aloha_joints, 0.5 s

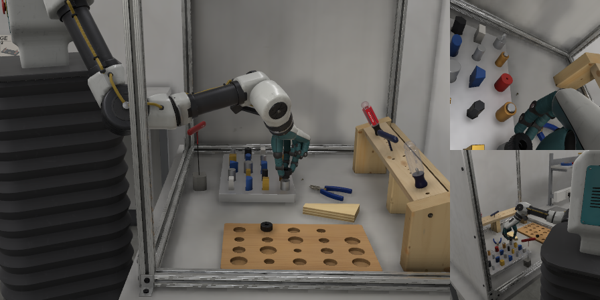R joints 12 26 88 48 -69 -38, 490 -329 858, 2 1 -100, 82 57 2, 25, tips 14 25 124, 24 64 125, 6 66 126, -10 43 56, -22 42 51. Torso joints 439. Base. Camera -103 -1399 1315, 36 88 -32, 93 -38 -1
[0.212, 0.451, 1.543, 0.837, -1.210, -0.660, 0.26, 0.014, 0.025, 0.124, 0.024, 0.064, 0.125, 0.006, 0.066, 0.126, -0.010, 0.043, 0.056, -0.022, 0.042, 0.051, 0.439, 0.000, 0.000, 0.000]

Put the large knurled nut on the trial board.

[0.137, 0.373, 1.628, 0.527, -1.111, -0.260, 0.10, 0.016, 0.037, 0.122, 0.023, 0.058, 0.123, 0.006, 0.061, 0.124, -0.010, 0.043, 0.056, -0.021, 0.041, 0.051, 0.439, 0.000, 0.000, 0.000]
